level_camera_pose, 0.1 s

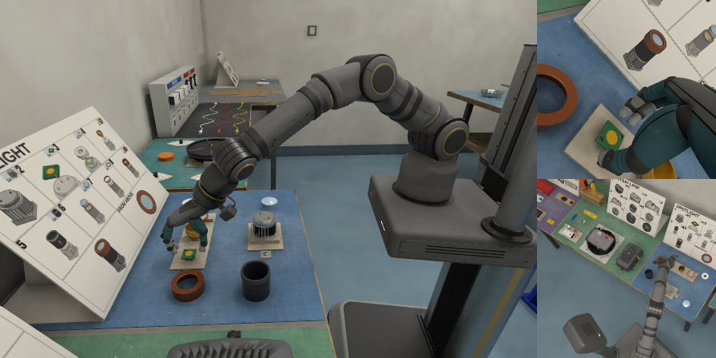R -167 398 472, 0 100 0, -100 0 -4, 42, tips 13 12 104, 18 67 105, 3 67 105. Base. Camera 1256, 0 45 89, 100 0 0
R458600368500600500400500496042t500500500i500500500m500500500 B500500500

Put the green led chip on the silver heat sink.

R458602368500600500400500496036t500504500i500498500m500499500
